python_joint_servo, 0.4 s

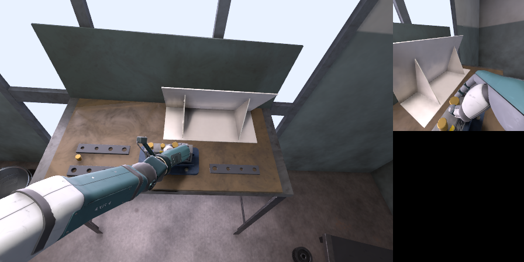R joints 34 33 105 -15 61, 637 -348 987, 72 15 -68, 20 -98 0, 9, tips 15 30 124, 15 63 125, 7 44 63. Torso joints 610. Base. Camera 230 -362 1638, 59 -8 -80, -1 -100 9
arm.servo_j([0.598, 0.573, 1.841, -0.265, 1.064])
arm.gripper.move(0.009)
arm.move_thumb(0.015, 0.030, 0.124)
arm.move_index(0.015, 0.063, 0.125)
arm.move_middle(0.007, 0.044, 0.063)
torso.move(0.610)
base.move(0.000, 0.000, 0.000)

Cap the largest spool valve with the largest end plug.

arm.servo_j([0.598, 0.596, 1.841, -0.288, 1.064])
arm.gripper.move(0.000)
arm.move_thumb(0.016, 0.045, 0.119)
arm.move_index(0.018, 0.048, 0.120)
arm.move_middle(0.007, 0.045, 0.062)
